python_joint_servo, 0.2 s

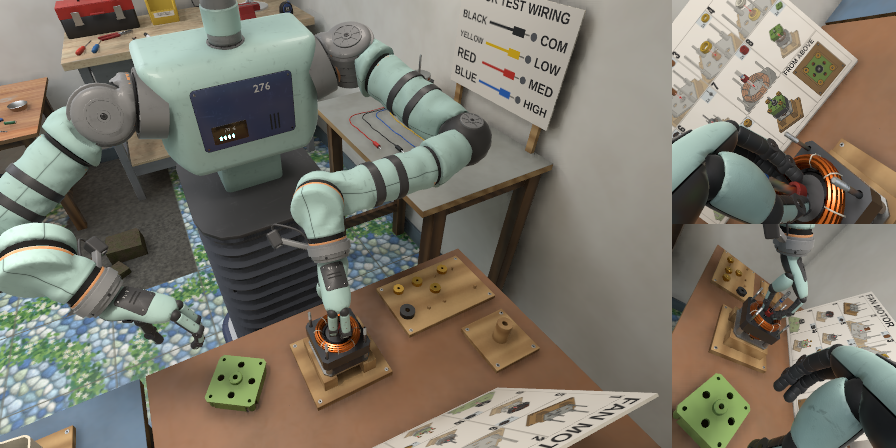R joints 26 61 -8 122 109 -88 10, 424 -231 166, 3 6 -100, 51 86 7, 45, tips 12 11 104, 20 69 106, 5 68 105. L joints 77 34 -73 110 70 -103 116, 473 -4 110, 0 0 -100, -99 15 0, 10, tips 13 -27 105, 20 -49 105, 5 -51 106. Torso joints 244. Base. Camera 833 -146 664, -69 30 -66, 43 90 -5
right.servo_j([0.459, 1.065, -0.139, 2.137, 1.904, -1.541, 0.182])
right.gripper.move(0.045)
right.move_thumb(0.012, 0.011, 0.104)
right.move_index(0.020, 0.069, 0.106)
right.move_middle(0.005, 0.068, 0.105)
left.servo_j([1.341, 0.588, -1.268, 1.926, 1.224, -1.793, 2.021])
left.gripper.move(0.010)
left.move_thumb(0.013, -0.027, 0.105)
left.move_index(0.020, -0.049, 0.105)
left.move_middle(0.005, -0.051, 0.106)
torso.move(0.244)
base.move(0.000, 0.000, 0.000)

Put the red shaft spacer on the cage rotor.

right.servo_j([0.343, 0.905, -0.139, 2.146, 1.711, -1.447, 0.095])
right.gripper.move(0.065)
right.move_thumb(0.013, 0.000, 0.104)
right.move_index(0.020, 0.078, 0.105)
right.move_middle(0.005, 0.078, 0.105)
left.servo_j([1.420, 0.616, -1.221, 1.958, 1.354, -1.857, 2.043])
left.gripper.move(0.013)
left.move_thumb(0.013, -0.025, 0.105)
left.move_index(0.020, -0.051, 0.105)
left.move_middle(0.005, -0.053, 0.106)
torso.move(0.243)
